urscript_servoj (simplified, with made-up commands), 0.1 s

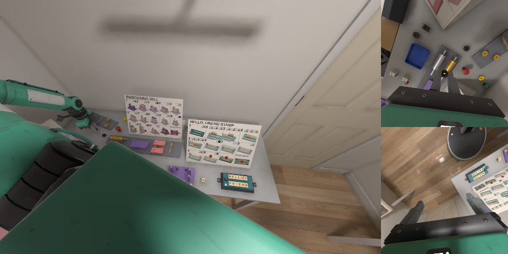R joints 48 77 -25 126 -83 115 -134, 406 -410 495, 0 0 -100, 0 100 0, 110. L joints 17 105 -73 84 120 -40 -79, 254 786 195, 1 0 -100, 73 68 1, 16. Torso joints 839. Base. Head 29 52. Camera 118 36 824, 54 30 -78, 48 -88 0
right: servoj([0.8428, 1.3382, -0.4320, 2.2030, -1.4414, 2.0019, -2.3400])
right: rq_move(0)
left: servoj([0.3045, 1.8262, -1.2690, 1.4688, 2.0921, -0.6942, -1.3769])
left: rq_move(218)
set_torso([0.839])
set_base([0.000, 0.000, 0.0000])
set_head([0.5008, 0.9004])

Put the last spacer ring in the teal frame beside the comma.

right: servoj([0.8486, 1.3282, -0.4362, 2.1994, -1.4456, 2.0099, -2.3364])
left: servoj([0.3041, 1.8208, -1.2649, 1.4620, 2.0894, -0.6992, -1.3761])
left: rq_move(255)
set_base([-0.028, -0.034, 0.0020])
